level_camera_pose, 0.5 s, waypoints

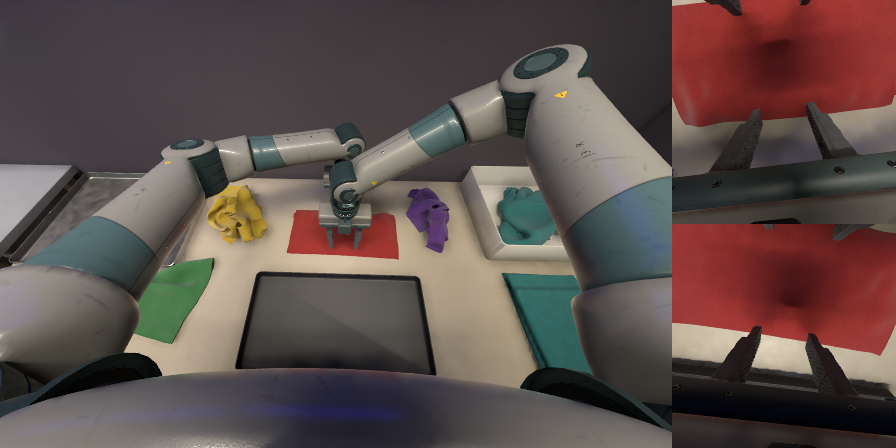R 23 631 360, 0 100 -1, 100 0 -4, 63. L 30 631 496, 0 100 -1, -100 0 3, 63. Base. Camera 681, 0 83 56, 100 0 0
R506658340500600499600500496063 L508658374500600499400500503063 B500500500

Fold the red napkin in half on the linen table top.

R505667340500600499600500496063 L508667374500600500400500503063
